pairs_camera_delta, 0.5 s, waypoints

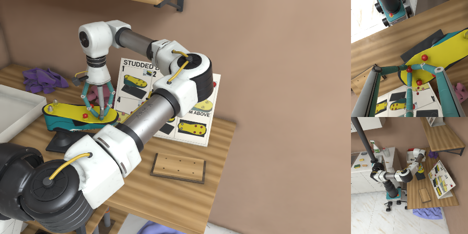R -264 -6 1068, -8 80 60, -34 -59 74, 14, tips 0 -13 198, 11 6 199, -13 8 199. Camera 840, 8 -80 -60

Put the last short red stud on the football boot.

position x=-1 y=+0 z=+0 rotation rx=-6.3 ry=+59.2 rz=+44.1 grip=-14 thumb thumb_x=+0 thumb_y=+11 thumb_z=-4 index index_x=-19 index_y=-7 index_z=-8 middle middle_x=+18 middle_y=-12 middle_z=-8
